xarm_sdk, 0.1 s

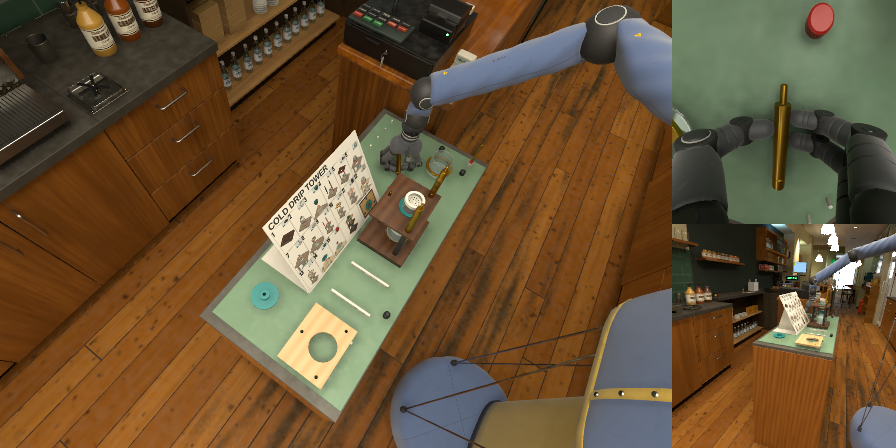R 780 -499 855, 0 0 -100, 89 47 0, 16, tips 0 -22 158, 15 16 160, -15 17 160. Base. Camera 583 354 1910, 21 -43 -88, -83 -56 8
arm.set_servo_cartesian([780.2, -499.4, 854.7, 179.9, 0.0, 117.7])
arm.set_gripper_position(91)
arm.move_thumb(0.0, -22.5, 158.2)
arm.move_index(15.2, 15.8, 159.6)
arm.move_middle(-15.2, 16.7, 159.5)
base.move(0.0, 0.0, 0.0)

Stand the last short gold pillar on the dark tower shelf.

arm.set_servo_cartesian([779.7, -499.8, 853.0, 179.9, 0.0, 117.7])
arm.set_gripper_position(1)
arm.move_thumb(0.0, -16.5, 156.2)
arm.move_index(15.2, 13.8, 158.6)
arm.move_middle(-15.2, 12.7, 158.5)
